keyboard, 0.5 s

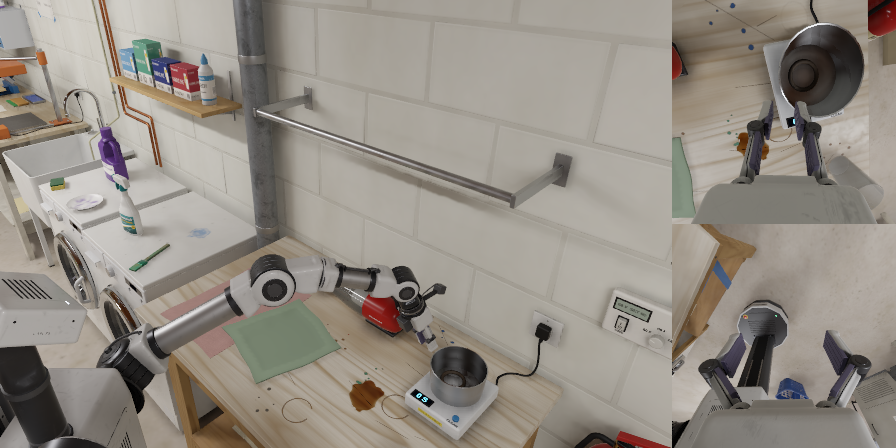R 14 807 301, 0 100 0, 0 0 -100, 96. L 233 919 978, 36 93 9, 50 -11 -86, 28. Camera 1100, 0 50 87, 100 1 0

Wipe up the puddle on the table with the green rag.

L> a95 f29 w62 k4 q18 j9 z14
